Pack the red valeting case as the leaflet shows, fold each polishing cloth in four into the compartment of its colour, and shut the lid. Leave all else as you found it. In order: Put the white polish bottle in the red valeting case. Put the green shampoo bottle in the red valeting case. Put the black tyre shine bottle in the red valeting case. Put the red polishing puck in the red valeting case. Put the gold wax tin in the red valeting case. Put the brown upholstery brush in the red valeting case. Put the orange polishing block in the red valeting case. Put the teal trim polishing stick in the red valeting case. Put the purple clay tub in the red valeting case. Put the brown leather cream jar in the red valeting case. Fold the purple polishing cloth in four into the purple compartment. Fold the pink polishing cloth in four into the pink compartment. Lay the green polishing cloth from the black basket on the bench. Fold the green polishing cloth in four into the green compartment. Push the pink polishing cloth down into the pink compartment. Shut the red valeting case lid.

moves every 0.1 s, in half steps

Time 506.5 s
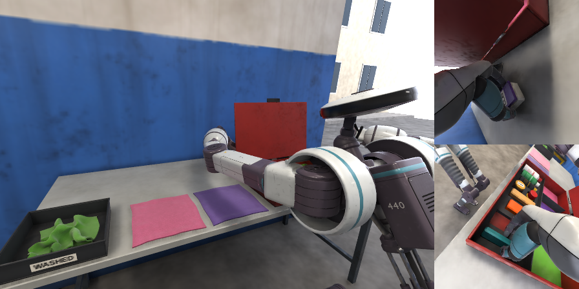C516 R683622534520598509411522460027t521533654i530581654m506580655e775567469 L541627594522586545410500543051t521483653i529412655m506411655e502580475

hold
hold
Ri500501500
Rt500494500
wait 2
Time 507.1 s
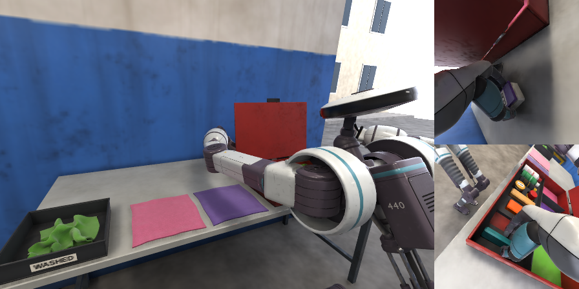C516 R683622534520598509411522460026t521534653i530581654m506580655e776567469 L541627594522586545410500543051t521483653i529412655m506411655e502580475

hold
Ri499500500
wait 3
Ri501500500
hold
hold
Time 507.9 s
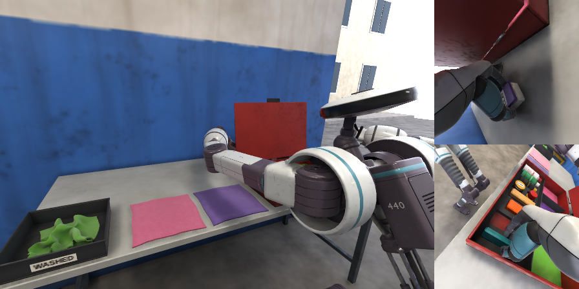C516 R683622534520598509411522460026t521534653i530580654m506580655e775567469 L541627594522586545410500543051t521483653i529412655m506411655e502580475

hold
hold
hold
hold
hold
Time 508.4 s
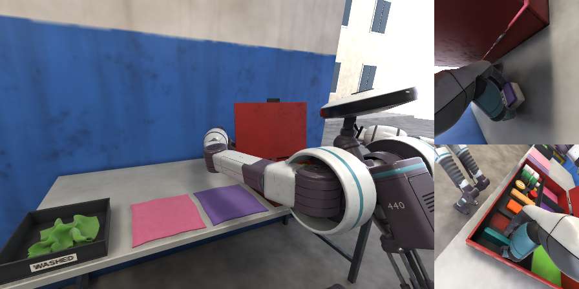C516 R683622534520598509411522460026t521534653i530580654m506580655e776567469 L541627594522586545410500543051t521483653i529412655m506411655e502580475

Rt499493501
hold
R503498502i500499500 L500492500
R498486499 L500478500
R495470497 L495458497
R494452499t500497501i500500499 L486440492
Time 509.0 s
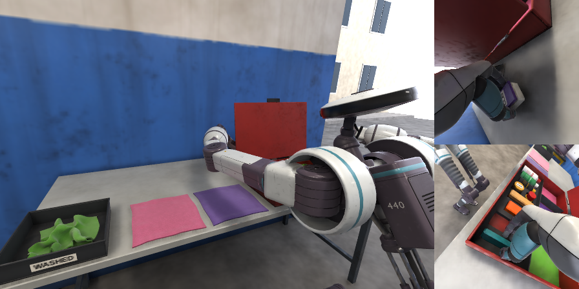C516 R682620534520598509411521460032t520528654i530580654m506580655e775567470 L541623594522586545410500543051t521483653i530412655m506411655e501578475

R497438505t501504500i500501500m500501500 L466432483
R503432515499502502500t501507499 L442438472e462466474
R513438530498506503500i500501501 L425450462e451472465
R526452547499508506500 L419460456e449482459
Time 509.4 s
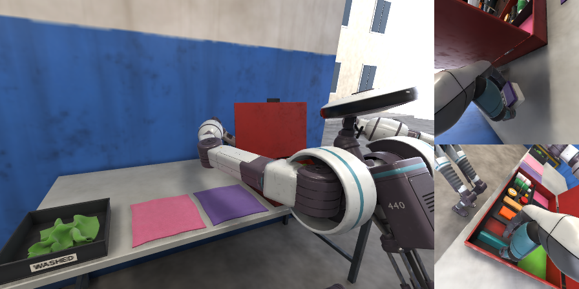C516 R683606537518598508410520462028t521533653i530581654m506581655e774566472 L530610589521586546410500543051t521483653i530412655m506411655e494572470

R535466559499508506500t500502500 L422466451e448488454
R540476567497508505500 L424468447500494500500e441490446
R540482567498508503500 L426470444498492499500e441494438
R539486569500508504500 L426472439498490499500e439494433
